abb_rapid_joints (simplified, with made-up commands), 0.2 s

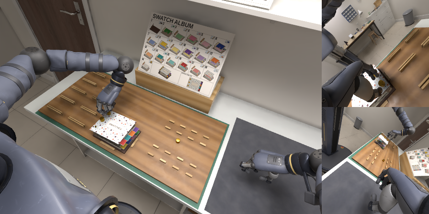R joints 69 74 -79 77 124 -79 -94, 465 -433 115, 0 0 -100, 0 100 0, 17, tips 17 24 107, 17 69 107, 6 43 74, -10 40 66, -21 39 60. L joints 81 33 -95 83 108 -111 -140, 452 209 109, -6 1 -100, 97 -23 -6, 29, tips 15 -25 124, 24 -69 125, 6 -68 125, -10 -40 66, -21 -39 59. Torso joints 707. Base. Camera 92 -241 748, 58 29 -76, 48 -87 3
T_ROB_R: MoveAbsJ [68.6,73.6,-79.4,77.2,124.2,-79.3,-94.2], v10, fine, tool0;
T_ROB_R: g_MoveTo 17.2;
T_ROB_R: Set_thumb [16.7,23.9,106.6];
T_ROB_R: Set_index [17.1,69.1,107.4];
T_ROB_R: Set_middle [6.4,43.2,74.0];
T_ROB_R: Set_ring [-9.8,40.2,66.1];
T_ROB_R: Set_little [-21.5,39.1,59.5];
T_ROB_L: MoveAbsJ [80.5,33.4,-94.9,82.9,108.2,-111.0,-140.4], v10, fine, tool0;
T_ROB_L: g_MoveTo 29.1;
T_ROB_L: Set_thumb [15.4,-24.6,124.2];
T_ROB_L: Set_index [23.7,-69.0,125.5];
T_ROB_L: Set_middle [6.1,-68.5,125.5];
T_ROB_L: Set_ring [-9.9,-39.9,66.0];
T_ROB_L: Set_little [-21.1,-39.3,59.2];
Set_torso [707.5];
Set_base [0.0,0.0,0.0];

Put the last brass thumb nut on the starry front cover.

T_ROB_R: MoveAbsJ [68.8,73.7,-79.3,77.3,124.2,-79.6,-93.9], v10, fine, tool0;
T_ROB_R: g_MoveTo 17.4;
T_ROB_R: Set_thumb [16.6,23.3,106.6];
T_ROB_R: Set_middle [6.4,43.4,73.5];
T_ROB_R: Set_ring [-9.8,40.2,65.5];
T_ROB_R: Set_little [-21.1,39.2,58.8];
T_ROB_L: MoveAbsJ [76.9,33.4,-88.8,82.7,105.5,-114.3,-138.5], v150, fine, tool0;
T_ROB_L: g_MoveTo 34.5;
T_ROB_L: Set_thumb [15.4,-20.6,124.2];
T_ROB_L: Set_index [23.7,-73.0,125.5];
T_ROB_L: Set_middle [6.1,-73.0,125.5];
T_ROB_L: Set_ring [-10.0,-40.0,66.0];
T_ROB_L: Set_little [-20.9,-39.9,58.5];
Set_torso [705.1];
